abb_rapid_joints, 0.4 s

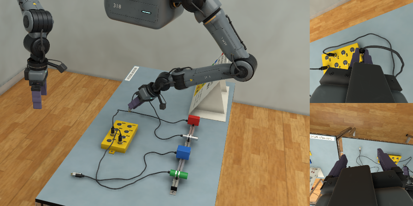R joints 98 23 -113 87 -70 8 -144, 531 -133 325, 0 1 -100, -88 -47 -1, 94. L joints -6 48 -87 118 8 -29 -29, 52 10 112, 10 -65 -75, -93 21 -31, 15. Torso joints 676. Base. Camera 1582 741 1069, -81 -33 -48, -42 91 8
T_ROB_R: MoveAbsJ [97.7,23.0,-112.8,86.8,-69.9,8.3,-144.2], vmax, fine, tool0;
T_ROB_R: g_MoveTo 94.0;
T_ROB_L: MoveAbsJ [-6.1,47.6,-86.6,118.3,8.2,-28.9,-29.4], vmax, fine, tool0;
T_ROB_L: g_MoveTo 15.0;
Set_torso [675.9];
Set_base [0.0,0.0,0.0];

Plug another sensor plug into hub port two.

T_ROB_L: MoveAbsJ [-2.7,50.3,-78.4,116.5,-3.3,-26.4,7.1], vmax, fine, tool0;
T_ROB_L: g_MoveTo 0.0;
Set_base [-0.1,0.0,0.0];
